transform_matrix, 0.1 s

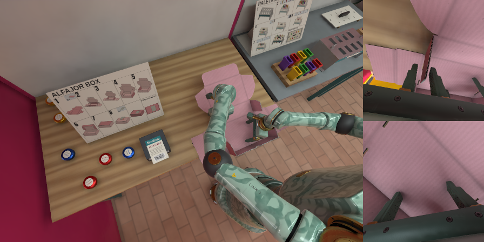R 405 28 816, 11 17 -98, 84 -55 0, 96. L 495 174 866, -27 0 -96, 0 -100 0, 26. Base. Camera 313 484 1636, 32 -17 -93, -39 -92 3
right matrix: 0.535 0.837 0.113 0.405 0.819 -0.547 0.172 0.028 0.205 0.001 -0.979 0.816; gripper: 0.096
left matrix: 0.964 0.002 -0.268 0.495 0.002 -1.000 0.000 0.174 -0.268 -0.001 -0.964 0.866; gripper: 0.026
base: 0.000 0.000 0.000

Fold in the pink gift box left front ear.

right matrix: 0.537 0.836 0.114 0.405 0.818 -0.549 0.172 0.028 0.206 0.001 -0.978 0.809
left matrix: 0.967 0.005 -0.256 0.493 0.004 -1.000 -0.003 0.174 -0.256 0.001 -0.967 0.855; gripper: 0.022
